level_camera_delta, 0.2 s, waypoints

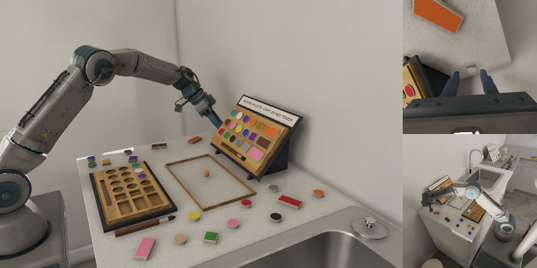R 53 391 1094, 59 81 -4, 5 1 100, 43. Base. Camera 447, -1 36 93, 100 4 0

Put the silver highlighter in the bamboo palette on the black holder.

R555527500500502497499 B500500500
